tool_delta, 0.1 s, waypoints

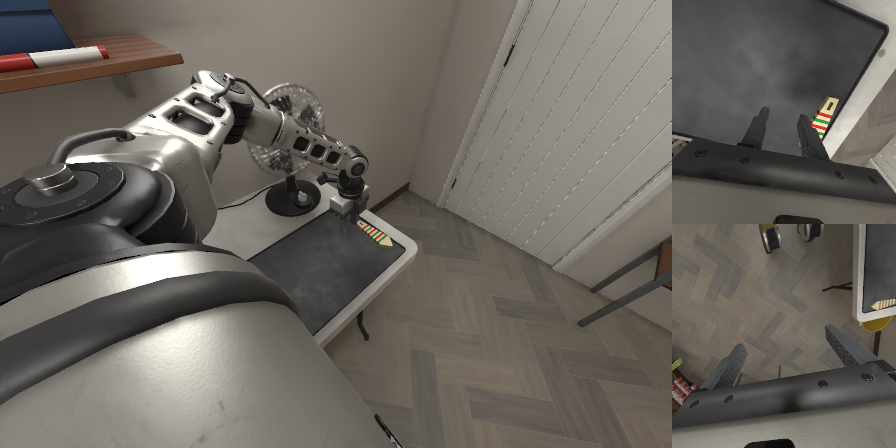R 338 131 56, 0 100 0, -66 0 75, 110. L 37 509 491, 0 100 -1, 68 1 74, 40. Base. Head 49 46. Camera 1332, 0 72 70, 100 0 0

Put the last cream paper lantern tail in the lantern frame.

R500500500 L498542510499501506500 B499500500 E500500
